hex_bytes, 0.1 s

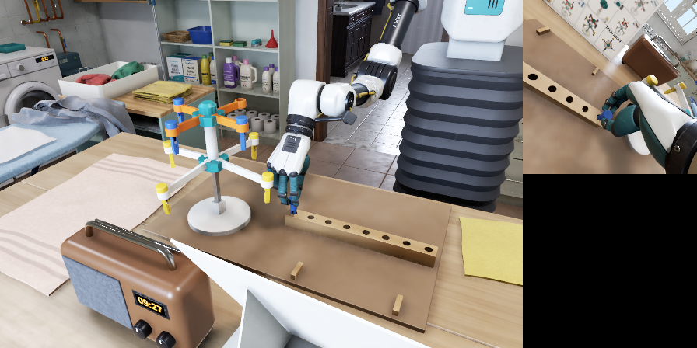R 55 471 728, 0 100 0, -47 0 -89, 14, tips 15 31 124, 25 59 126, 6 62 125, -10 40 63, -21 39 57. Base. Camera 553, -2 49 87, 100 4 0

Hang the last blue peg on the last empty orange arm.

7FA7FE7E0800800800FFC800800800800800800800800800800800800800800800800800800
